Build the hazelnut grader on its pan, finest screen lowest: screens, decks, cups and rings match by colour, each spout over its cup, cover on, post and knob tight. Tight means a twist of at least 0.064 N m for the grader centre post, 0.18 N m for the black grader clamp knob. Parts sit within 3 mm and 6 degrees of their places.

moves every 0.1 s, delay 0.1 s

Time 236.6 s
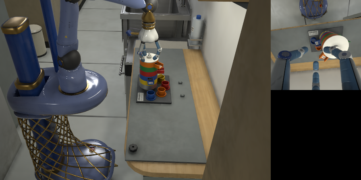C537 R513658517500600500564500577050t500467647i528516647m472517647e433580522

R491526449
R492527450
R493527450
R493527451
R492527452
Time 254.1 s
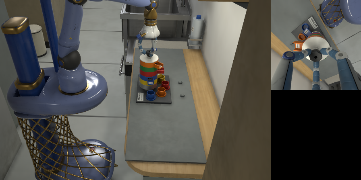C537 R517660541500600500482500598030t500478645i520511646m480513646e440581522

R500499499500559500500t500519491
R500499499500560500500
R500499499500560500500
R501499499500559500500
R501499499500559500500
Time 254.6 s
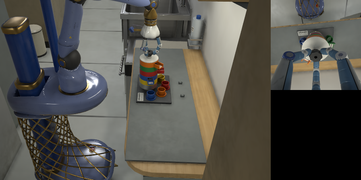C537 R517660541500600500577500564030t500478645i520511646m480513646e439581524

R500499499500560500500
R500499499500559500500i473488484m524483485
R500499499500559500500
R500499499500559500500
R500499499500559500500
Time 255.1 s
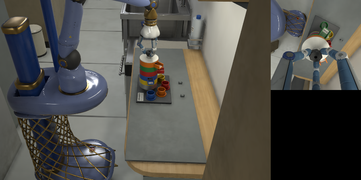C537 R517660541500600500593500464030t500478645i520511646m480513646e439581526

R500499499500560500500
R500499499500560500500
R499499499500560500500
R499499499500559500500
R499499499500559500500e500500498
